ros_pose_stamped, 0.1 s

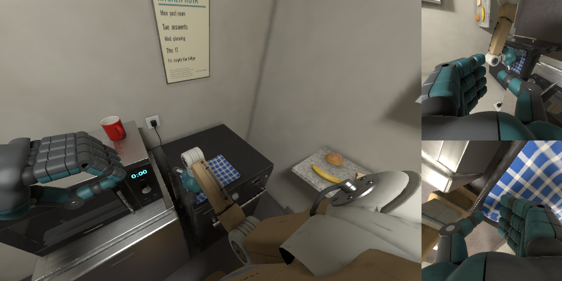R 472 -197 51, 1 -2 -100, 58 -81 2, 35, tips 0 -32 180, 43 29 183, 14 29 183, -14 29 183, -43 29 183. L 391 50 470, 8 -85 -51, -10 51 -86, 26, tips 0 27 180, 43 -24 183, 14 -24 183, -14 -24 183, -43 -24 183. Head -31 39. Camera 92 -43 735, 66 -41 -63, -52 -85 0
right_pose: {position: {x: 0.4717, y: -0.1966, z: 0.0514}, orientation: {x: 0.952, y: 0.307, z: 0.001, w: 0.009}}
right_gripper: {position: 0.0353}
right_thumb: {thumb_x: 0.0000, thumb_y: -0.0320, thumb_z: 0.1801}
right_index: {index_x: 0.0427, index_y: 0.0291, index_z: 0.1832}
right_middle: {middle_x: 0.0142, middle_y: 0.0291, middle_z: 0.1832}
right_ring: {ring_x: -0.0142, ring_y: 0.0291, ring_z: 0.1832}
right_little: {little_x: -0.0427, little_y: 0.0291, little_z: 0.1832}
left_pose: {position: {x: 0.3913, y: 0.0499, z: 0.4697}, orientation: {x: -0.061, y: 0.868, z: -0.493, w: 0.011}}
left_gripper: {position: 0.0260}
left_thumb: {thumb_x: 0.0000, thumb_y: 0.0275, thumb_z: 0.1802}
left_index: {index_x: 0.0427, index_y: -0.0243, index_z: 0.1833}
left_middle: {middle_x: 0.0142, middle_y: -0.0243, middle_z: 0.1833}
left_ring: {ring_x: -0.0142, ring_y: -0.0243, ring_z: 0.1833}
left_little: {little_x: -0.0427, little_y: -0.0243, little_z: 0.1833}
head: {pan: -0.549, tilt: 0.681}

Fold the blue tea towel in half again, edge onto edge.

right_pose: {position: {x: 0.4789, y: -0.2066, z: 0.0631}, orientation: {x: 0.952, y: 0.306, z: -0.001, w: 0.008}}
right_gripper: {position: 0.0357}
right_thumb: {thumb_x: 0.0000, thumb_y: -0.0324, thumb_z: 0.1800}
right_index: {index_x: 0.0427, index_y: 0.0292, index_z: 0.1831}
right_middle: {middle_x: 0.0142, middle_y: 0.0292, middle_z: 0.1831}
right_ring: {ring_x: -0.0142, ring_y: 0.0292, ring_z: 0.1831}
right_little: {little_x: -0.0427, little_y: 0.0292, little_z: 0.1831}
left_pose: {position: {x: 0.3911, y: 0.0502, z: 0.4697}, orientation: {x: -0.061, y: 0.868, z: -0.492, w: 0.012}}
left_gripper: {position: 0.0264}
left_thumb: {thumb_x: 0.0000, thumb_y: 0.0275, thumb_z: 0.1803}
left_middle: {middle_x: 0.0142, middle_y: -0.0248, middle_z: 0.1833}
left_ring: {ring_x: -0.0142, ring_y: -0.0248, ring_z: 0.1833}
head: {pan: -0.548, tilt: 0.681}
